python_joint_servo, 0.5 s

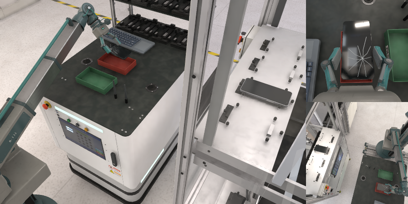R joints -99 107 225 216 -46 -108 -96, 75 853 120, 69 0 -73, 0 -100 0, 74. Torso joints 384. Base. Camera 916 -107 954, -37 60 -71, 85 52 -1
arm.servo_j([-1.724, 1.865, 0.225, 0.216, -0.798, -1.885, -1.673])
arm.gripper.move(0.074)
torso.move(0.384)
base.move(0.000, 0.000, 0.000)

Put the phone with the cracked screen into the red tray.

arm.servo_j([-1.736, 1.821, 0.224, 0.214, -0.780, -1.863, -1.632])
arm.gripper.move(0.060)
